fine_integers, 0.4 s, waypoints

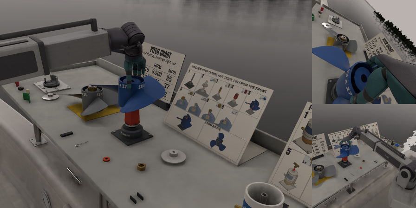R 743 -190 1061, 0 0 -100, 87 50 0, 93, tips 15 -4 124, 21 106 117, 4 104 123, -13 102 120, -29 102 98. Base. Camera -207 -883 1470, 79 48 -39, 53 -85 4
74331,-18985,106088,-15689,-27213,44,9310,1537,-438,12350,2134,10641,11699,391,10443,12323,-1298,10166,12044,-2871,10192,9796,0,0,0

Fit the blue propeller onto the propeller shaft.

74282,-18951,105666,-15704,-27229,39,7987,1550,5365,11252,1654,8341,12100,593,8136,12477,-919,9332,12231,-2862,10190,9797,7,13,0
